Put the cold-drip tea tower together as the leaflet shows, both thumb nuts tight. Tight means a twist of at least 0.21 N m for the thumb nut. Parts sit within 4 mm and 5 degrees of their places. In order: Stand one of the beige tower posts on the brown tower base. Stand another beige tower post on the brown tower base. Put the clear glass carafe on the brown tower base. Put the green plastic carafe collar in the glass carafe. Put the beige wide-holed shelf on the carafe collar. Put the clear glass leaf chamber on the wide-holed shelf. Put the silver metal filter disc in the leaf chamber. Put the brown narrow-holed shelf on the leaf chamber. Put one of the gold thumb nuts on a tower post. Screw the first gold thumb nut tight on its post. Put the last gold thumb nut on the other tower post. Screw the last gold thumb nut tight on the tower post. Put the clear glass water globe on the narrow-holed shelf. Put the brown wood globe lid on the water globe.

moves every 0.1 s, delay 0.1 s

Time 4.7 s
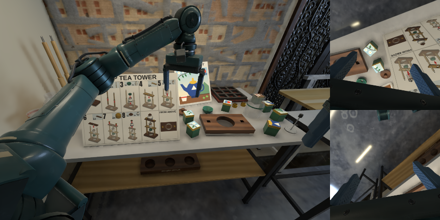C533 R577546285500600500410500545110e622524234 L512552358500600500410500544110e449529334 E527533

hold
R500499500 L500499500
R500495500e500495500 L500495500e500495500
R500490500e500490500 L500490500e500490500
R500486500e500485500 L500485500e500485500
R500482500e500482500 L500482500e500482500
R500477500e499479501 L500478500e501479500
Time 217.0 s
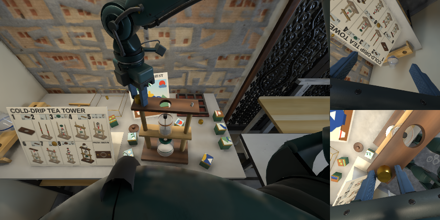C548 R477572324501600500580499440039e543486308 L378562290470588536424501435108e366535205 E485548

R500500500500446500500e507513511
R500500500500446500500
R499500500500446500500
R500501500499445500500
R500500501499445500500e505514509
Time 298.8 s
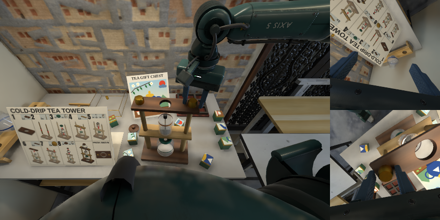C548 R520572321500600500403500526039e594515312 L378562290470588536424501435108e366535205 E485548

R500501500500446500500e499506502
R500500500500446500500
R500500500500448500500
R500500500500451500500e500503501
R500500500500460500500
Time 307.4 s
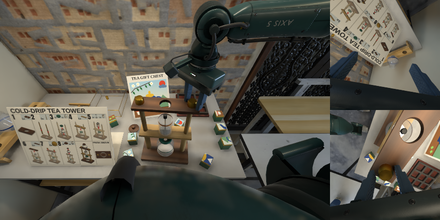C548 R520572321501600499437501578039e594514312 L378562290470588536424501435108e366535205 E485548

R500500500500446500500
R500501500500445500500
R500501500500445500500e500505501
R500500500499445500500
R500499500499447500500
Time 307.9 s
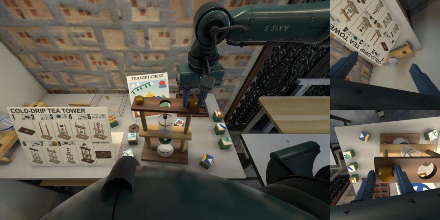C548 R520573321501600500403501474039e594517313 L378562290470588536424501435108e366535204 E485548

R500500500500449500500e500503501
R500500500500456500500
R500500500500465500500
R501500500500477500500
R501500500500490500500
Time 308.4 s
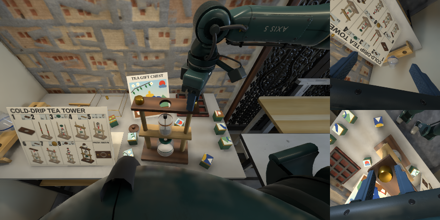C548 R520572321500600500458500409039e594520313 L378562290470588536424501435108e366535205 E485548

hold
hold
R500500500500500500478
hold
hold
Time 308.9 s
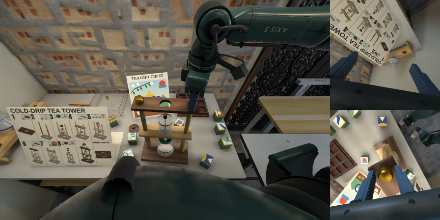C548 R520572321500600500467500406039e594520313 L378562290470588536424501435108e366535205 E485548

hold
hold
hold
R500500500500502500500
R499500500500506500500
R499501500500512500500
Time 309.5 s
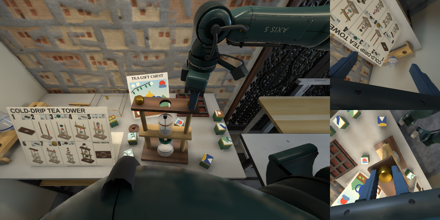C548 R520572321500600500464500407028e594520313 L378562290470588536424501435108e366535205 E485548

R500501500500518500500
R500501500500524500500
R500501500500534500500e500494498
R500501500500542500500
R500501500500547500500
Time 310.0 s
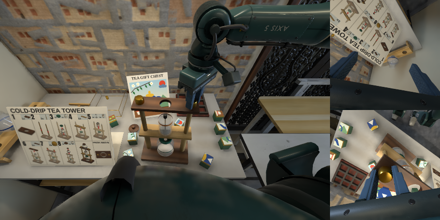C548 R520572321500600500425500434028e594519313 L378562290470588536424501435108e366535205 E485548

R500501501501549500500
R501501501501548500500e500493498
R501501501500544500500
R501501500500537500500
R501501500500528499500
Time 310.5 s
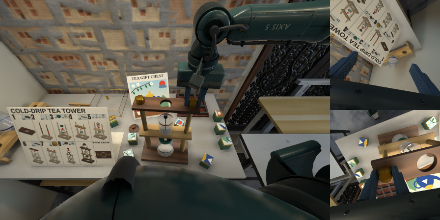C548 R519573321500600500401500515028e594516313 L378562290470588536424501435108e366535205 E485548

R501501500500515499500
hold
hold
R501501500500506500500
R501500500500513500500
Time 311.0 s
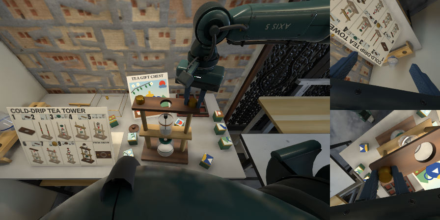C548 R519573321500600500406500535028e594516312 L378562290470588536424501435108e366535205 E485548

R501500500500520499500e498495499
R501500500500524499500
R501500500500522500500
R502500500500516500500
R501500500500508500500
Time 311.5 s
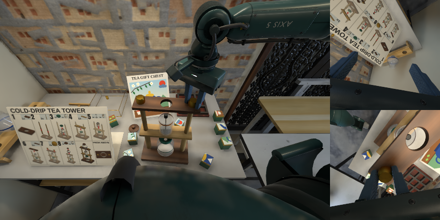C548 R519572321500600500426500567028e594514312 L378562290470588536424501435108e366535205 E485548

hold
R501500500
hold
R501500500500501499500
R501500500500506499500
R501500500500512500500
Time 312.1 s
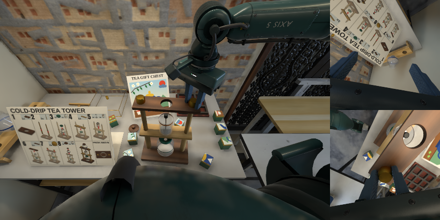C548 R519572321500600500430500572028e594514312 L378562290470588536424501435108e366535205 E485548

R501500499500520500500e499495498
R501500499500525500500
R501500500500523500500
R501500500500517500500
R501500500500510500500
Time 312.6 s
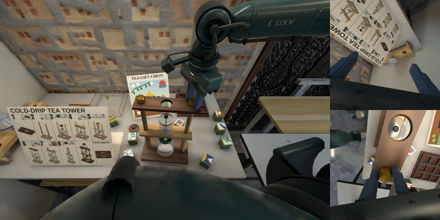C548 R520572321500600500460500592029e594513311 L378562290470588536424501435108e366535205 E485548

R500500500
hold
hold
hold
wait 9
R501500500500501500515
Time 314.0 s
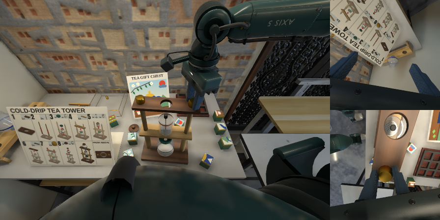C548 R519572321500600500465500594029e594512311 L378562290470588536424501435108e366535205 E485548

R501500500500501500509
R500500500
hold
hold
hold
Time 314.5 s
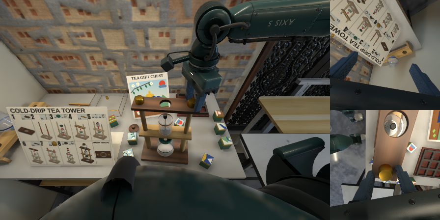C548 R520572321500600500465500594044e594512311 L378562290470588536424501435108e366535205 E485548

hold
hold
hold
R499500500500495500500
R499500500500489500500
R499500500500491500500
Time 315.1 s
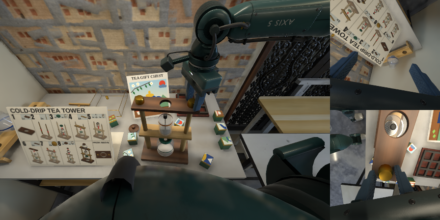C548 R519572321500600500463500593038e594513311 L378562290470588536424501435108e366535205 E485548

R499500500500496500500
hold
hold
hold
R500500500500500500462
hold
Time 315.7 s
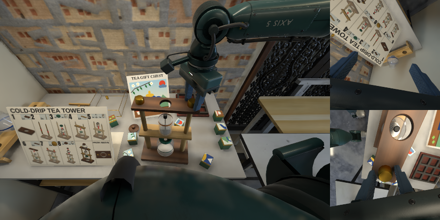C548 R519572321500600500455500589038e593513312 L378562290470588536424501435108e366535205 E485548

hold
hold
hold
R500500500500502500500
R500500500500504500500
R500500500500505500500
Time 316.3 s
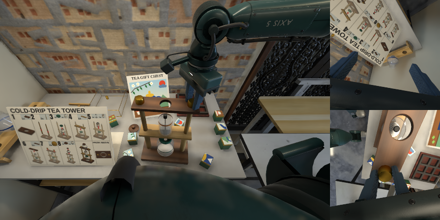C548 R519572321500600500455500589028e593513312 L378562290470588536424501435108e366535205 E485548

R501500500500505500500
R501500500500505500500
R500500501500505500500
hold
R500500500
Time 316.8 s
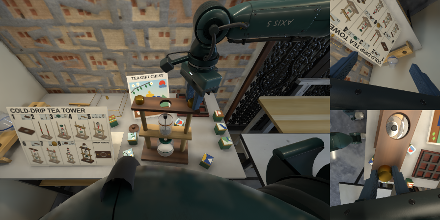C548 R519572321500600500461500592029e593513312 L378562290470588536424501435108e366535205 E485548

hold
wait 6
R500500500500501500517
hold
hold
hold
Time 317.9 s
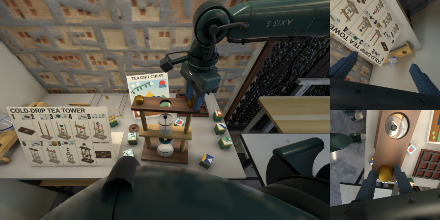C548 R519572321500600500462500593037e593513312 L378562290470588536424501435108e366535205 E485548

hold
hold
R500498500
R500495500
R500489500e499492497
R500484500
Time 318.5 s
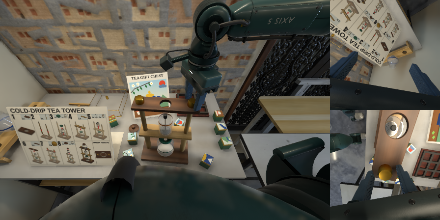C548 R519571321500600500463500593046e593512311 L378562290470588536424501435108e366535205 E485548

R500478500
R502475500
R510473502500499500500
R520474503
R530483502
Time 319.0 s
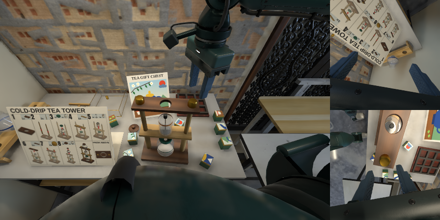C548 R522558322500600500462500593046e595508308 L378562290470588536424501435108e366535205 E485548

R536493503
R539499503e528514479
R539500504e526514478
R534500503
R528500502
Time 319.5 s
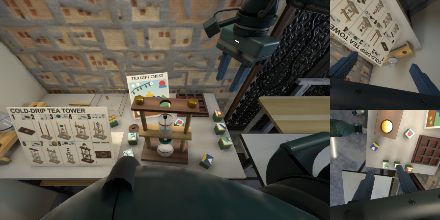C548 R540555323500600500462500592046e609515298 L378562290470588536424501435108e366535205 E485548

R523499502
R518499502
R512500501
R507500500
R503500500
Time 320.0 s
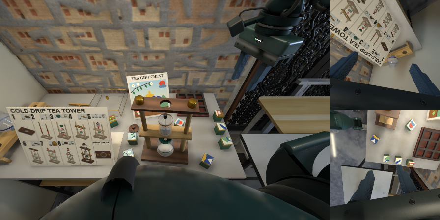C548 R552554324500600500462500592046e616521291 L378562290470588536424501435108e366535205 E485548

hold
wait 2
B500503498
B501507494
B501511490
B501516486
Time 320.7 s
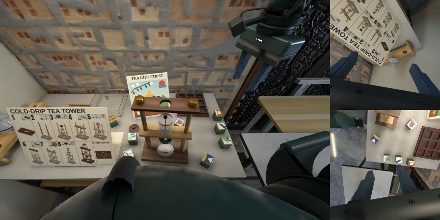C548 R553554324500600500462500593046e616521291 L378562290469588536424501435108e365535205 E485548

B501520482
B502524479
B503527476
B503530474
B503532472
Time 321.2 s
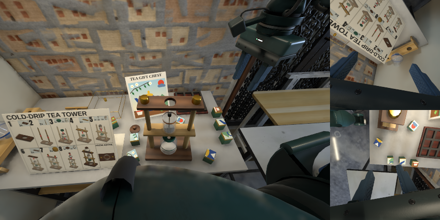C548 R553554324500600500462500593046e615521289 L378562290469588536424501435108e364535206 E485548

R500500500 B503534470
B504536468
B504537467
B504537467
B503536468
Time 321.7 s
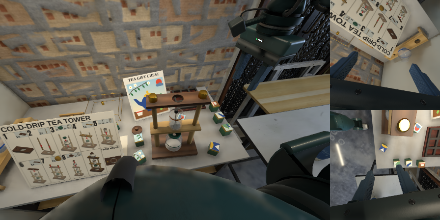C548 R553554325500600500462500593046e616521291 L378562290470588536424501435108e366535205 E485548

B503535470
B503533471
B503531472
B503529474
B502526477
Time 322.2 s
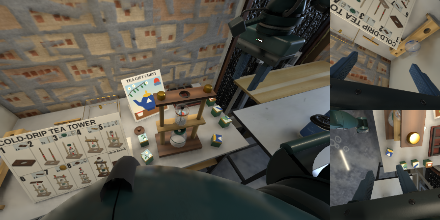C548 R553554325500600500462500593046e617521291 L378562290470588536424501435108e366535205 E485548

B502522481
B502517485
B501513488
B500509492
B500505496
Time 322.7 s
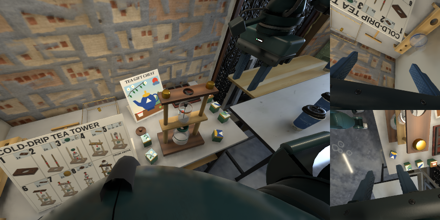C548 R553554324500600500462500593046e617521291 L378562290470588536424501435108e366535205 E485548

hold
hold
hold
hold
hold
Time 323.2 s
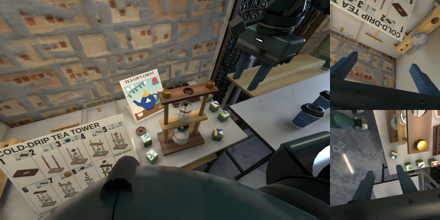C548 R553554325500600500462500593046e616521291 L378562290470588536424501435108e366535204 E485548

L498501499
L495502498500499500500
L489503497501498501500
L483505495501498501500
L476508493501498501500
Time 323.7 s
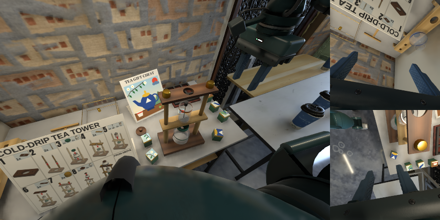C548 R553554325500600500462500593046e616521291 L375563290468588536425501434108e366536203 E485548

L471510491501497501500
L466511489501496502500
L461512488502495502500
L459513487502495502500
L459514487502495503500
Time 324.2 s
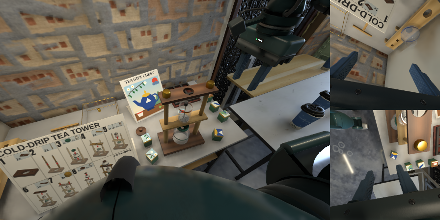C548 R553554325500600500462500593046e616521291 L358568284464586536430501429108e370538192 E485548

L459515488502495503500e507503486
L460517489502495502500e506504489
L462521490502494502500e504503492
L466525491502494503500
L473532493
